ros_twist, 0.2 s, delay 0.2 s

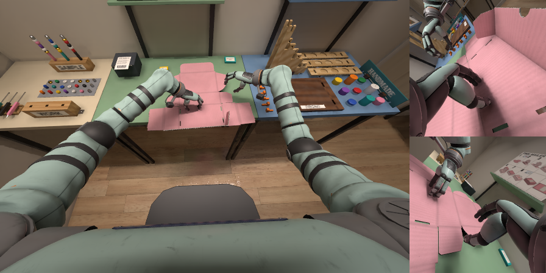R 619 -152 80, 24 38 -89, 49 75 45, 44, tips 13 11 104, 18 68 105, 3 68 105. L 551 29 15, 0 -1 -100, -20 98 -1, 40, tips 13 -13 105, 18 -65 106, 3 -66 105. Base. Camera 122 -4 546, 45 -2 -89, -4 -100 0

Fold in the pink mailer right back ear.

right_twist: {linear: {x: 0.043, y: -0.025, z: -0.098}, angular: {x: 0.36, y: -0.23, z: 0.02}}
right_gripper: {position: 0.045}
right_thumb: {thumb_x: 0.000, thumb_y: 0.000, thumb_z: 0.000}
right_index: {index_x: 0.000, index_y: 0.000, index_z: 0.000}
right_middle: {middle_x: 0.000, middle_y: 0.000, middle_z: 0.000}
left_twist: {linear: {x: 0.000, y: 0.000, z: 0.000}, angular: {x: 0.00, y: 0.00, z: 0.00}}
left_gripper: {position: 0.042}
left_thumb: {thumb_x: 0.000, thumb_y: 0.000, thumb_z: 0.000}
left_index: {index_x: 0.000, index_y: 0.000, index_z: 0.000}
left_middle: {middle_x: 0.000, middle_y: 0.000, middle_z: 0.000}
cmd_vel: {linear: {x: 0.000, y: 0.000}, angular: {z: 0.00}}
